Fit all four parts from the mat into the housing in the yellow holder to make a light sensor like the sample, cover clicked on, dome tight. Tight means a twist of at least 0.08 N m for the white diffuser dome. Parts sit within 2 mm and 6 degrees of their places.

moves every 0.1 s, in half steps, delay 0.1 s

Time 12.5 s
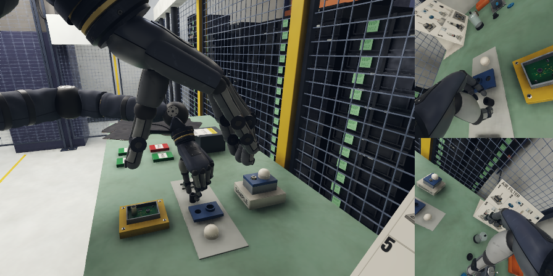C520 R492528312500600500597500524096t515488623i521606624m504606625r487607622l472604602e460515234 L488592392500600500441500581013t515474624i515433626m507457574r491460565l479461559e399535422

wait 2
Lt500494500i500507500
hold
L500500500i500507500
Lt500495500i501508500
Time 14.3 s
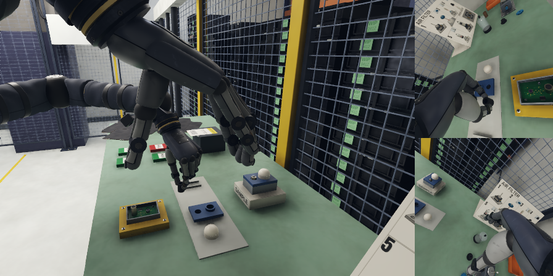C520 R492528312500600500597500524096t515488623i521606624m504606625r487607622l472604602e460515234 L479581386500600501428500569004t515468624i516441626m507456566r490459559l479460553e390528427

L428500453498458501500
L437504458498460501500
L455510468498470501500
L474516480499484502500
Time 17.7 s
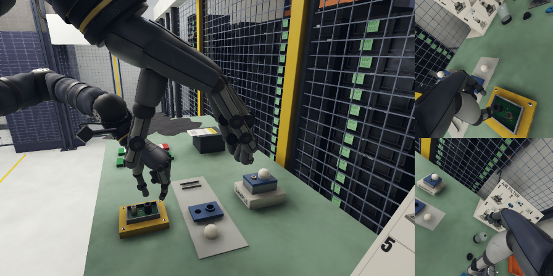C520 R492527312500600500597500524096t515488623i521606624m504606625r487607622l472604602e460515234 L467580375500600500404500529016t515474624i515432626m506455570r490460563l478461557e380524430

L591502509500444500500l501500501
L589502508499444498500m500500502r500500501l501500501
L576508507501450498500
L559516505502458499500l500500501e561498455
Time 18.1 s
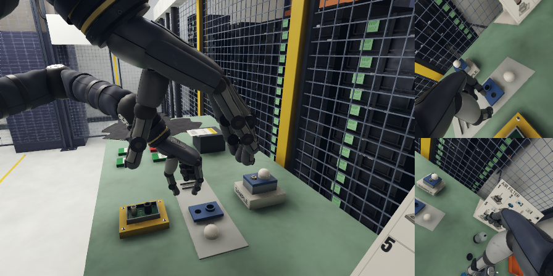C520 R492528312500600500597500524096t515488623i521606624m504606625r487607622l472604602e460515234 L487580377500600499401500488015t515474624i515432626m506456573r490460565l479461559e397521422

L540524504502474499500e539502469
L523528502
L509520502
hold
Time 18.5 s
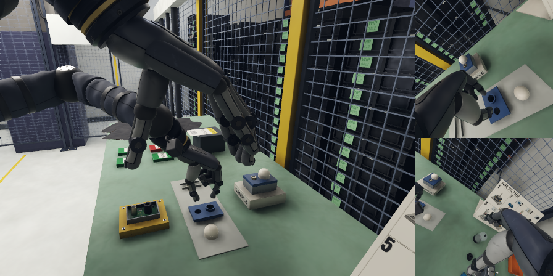C520 R492528312500600500597500524096t515488623i521606624m504606625r487607622l472604602e460515234 L497585378500600500405500468014t515474624i515432626m506457574r490460566l479461560e407522415

hold
hold
L500500500
Lt500504501i500495501m500500504
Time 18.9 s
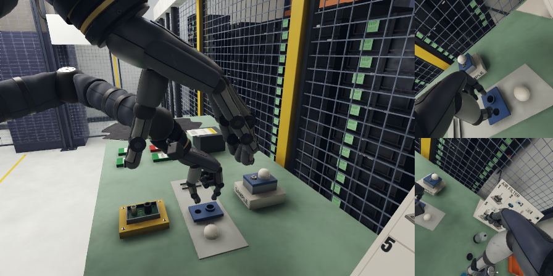C520 R492528312500600500597500524096t515488623i521606624m504606625r487607622l472604602e460515234 L497586378500600500405500469014t515474624i515432626m506457574r490460566l479461560e407522415

Lt500516502i501484502m499496521
Lt500528501i504472501m498475543
Lt500532498i508470498m499451546
Lt500524497i506478496m500442529
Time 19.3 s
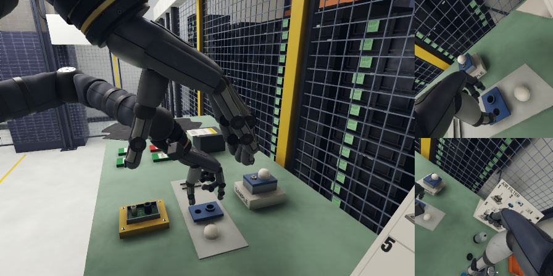C520 R492528312500600500597500524096t515488623i521606624m504606625r487607622l472604602e460515234 L497586378500600500405500469050t515494626i517410628m505446607r490460566l479461560e407522415

Li505490497m502463509
Lm502480500
hold
L500502500t500497501i501499500m500499500
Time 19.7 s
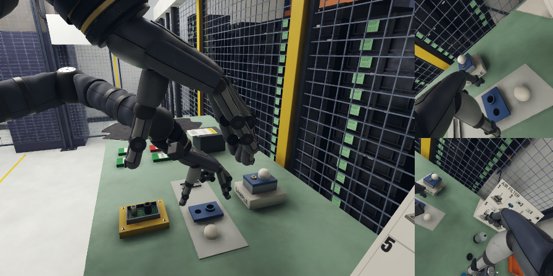C520 R492528312500600500597500524096t515488623i521606624m504606625r487607622l472604602e460515234 L497586378500600500405500469096t515512623i523399626m506397625r490460566l479461560e407522415

L500512500t501493502i500501500m500506500l500500499
L500524500t500498501i500499500m500503500l501500500
L500528500t500499500
L499526498
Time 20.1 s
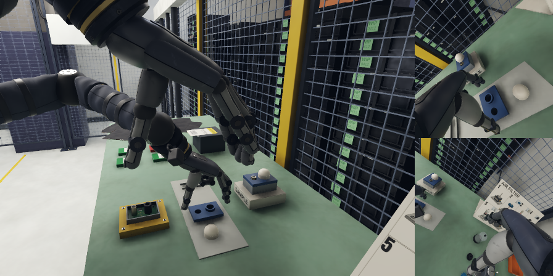C520 R492528312500600500597500524096t515488623i521606624m504606625r487607622l472604602e460515234 L497589378500600500405500469094t515508624i523399626m506399625r490460566l479461559e407524415

L498524499
L498522501
L500512500
hold
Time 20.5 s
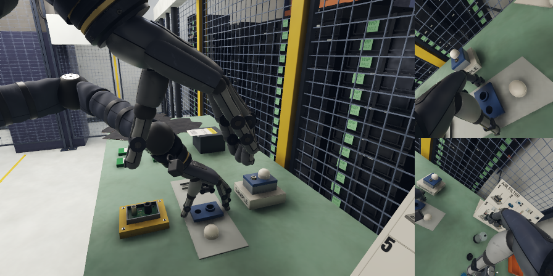C520 R492528312500600500597500524096t515488623i521606624m504606625r487607622l472604602e460515234 L497594378500600500405500469095t515508624i523398625m506398625r490460566l479461560e408527414

hold
Lt500501500
Lt500495500i500503500m500504500
Lt500494500m500505500
